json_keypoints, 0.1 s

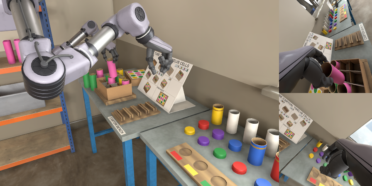R 438 -382 1134, 1 0 -100, 100 -1 1, 21, tips 15 29 124, 22 65 125, 5 65 125, -11 40 66, -27 37 60. L 458 224 1037, 14 13 -98, -59 80 2, 44, tips 15 -16 125, 23 -75 126, 5 -75 126, -12 -43 55, -28 -40 51. Base. Camera 36 -1027 1374, 41 82 -40, 89 -46 -4
{"right": {"points": [437.3, -382.2, 1253.8, 417.5, -381.6, 1133.7, 458.4, -381.9, 1133.9], "thumb": [14.7, 28.9, 123.9], "index": [22.1, 64.9, 125.4], "middle": [5.0, 64.6, 124.8], "ring": [-11.3, 39.9, 66.0], "little": [-27.0, 37.5, 59.6]}, "left": {"points": [441.2, 208.6, 1154.7, 439.2, 250.2, 1037.7, 477.1, 198.7, 1036.2], "thumb": [14.8, -15.9, 124.5], "index": [23.0, -74.7, 125.6], "middle": [5.0, -74.9, 125.7], "ring": [-11.8, -42.6, 55.2], "little": [-27.7, -40.0, 50.8]}, "base": [0.0, 0.0, 0.000]}

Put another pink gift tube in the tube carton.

{"right": {"points": [437.2, -381.4, 1253.3, 417.5, -380.5, 1133.2, 458.3, -380.8, 1133.4], "thumb": [14.7, 29.0, 123.9], "index": [22.0, 64.7, 124.6], "middle": [5.0, 64.6, 124.7], "ring": [-11.4, 39.9, 66.1], "little": [-27.2, 38.1, 59.1]}, "left": {"points": [438.9, 195.8, 1150.3, 441.1, 231.8, 1033.2, 470.3, 192.0, 1031.9], "thumb": [15.7, -27.1, 123.0], "index": [23.1, -69.6, 125.1], "middle": [5.0, -68.7, 124.2], "ring": [-11.5, -41.8, 55.8], "little": [-27.4, -39.6, 51.0]}}
